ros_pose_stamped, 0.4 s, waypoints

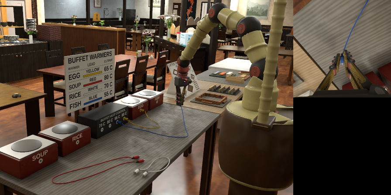R 585 -281 76, 0 0 -100, 46 89 0, 12. Base. Camera -243 1490 674, 50 -82 -28, -84 -54 4
pose: {position: {x: 0.5850, y: -0.2812, z: 0.0761}, orientation: {x: 0.235, y: 0.972, z: 0.002, w: 0.000}}
gripper: {position: 0.0124}
base: {forward: 0.0000, left: 0.0000, turn_left: 0.000}

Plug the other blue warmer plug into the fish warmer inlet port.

pose: {position: {x: 0.6913, y: -0.2941, z: 0.0639}, orientation: {x: 0.005, y: 1.000, z: 0.003, w: 0.002}}
gripper: {position: 0.0000}
base: {forward: -0.0001, left: 0.0000, turn_left: 0.000}
